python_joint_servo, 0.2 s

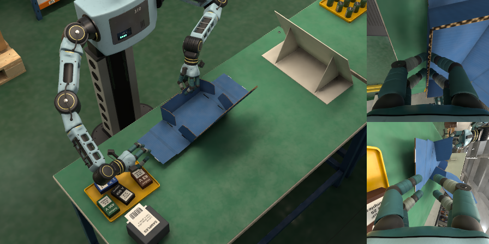R joints 55 45 -73 43 145 -91 -116, 498 -255 895, -12 92 -37, -5 37 93, 20, tips 19 -18 131, 19 18 131, -19 18 131, -19 -18 131. L joints 22 58 -55 135 -135 67 72, 355 107 877, 26 -37 -89, 96 15 22, 0, tips 19 6 130, 19 -7 130, -19 -7 131, -19 5 131. Torso joints 734. Base. Camera 1423 -817 2500, -46 39 -80, 65 76 -1
right.servo_j([0.956, 0.787, -1.278, 0.745, 2.537, -1.582, -2.032])
right.gripper.move(0.020)
right.move_thumb(0.019, -0.018, 0.131)
right.move_index(0.019, 0.018, 0.131)
right.move_middle(-0.019, 0.018, 0.131)
right.move_ring(-0.019, -0.018, 0.131)
left.servo_j([0.391, 1.010, -0.952, 2.362, -2.358, 1.170, 1.262])
left.gripper.move(0.000)
left.move_thumb(0.019, 0.006, 0.130)
left.move_index(0.019, -0.007, 0.130)
left.move_middle(-0.019, -0.007, 0.131)
left.move_ring(-0.019, 0.005, 0.131)
torso.move(0.734)
base.move(0.000, 0.000, 0.000)

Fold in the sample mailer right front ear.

right.servo_j([0.956, 0.787, -1.279, 0.746, 2.537, -1.581, -2.032])
right.move_middle(-0.019, 0.019, 0.131)
left.servo_j([0.335, 1.094, -0.922, 2.425, -2.399, 1.060, 1.289])
left.move_thumb(0.019, -0.013, 0.121)
left.move_index(0.019, 0.028, 0.104)
left.move_middle(-0.019, 0.029, 0.103)
left.move_ring(-0.019, -0.034, 0.097)
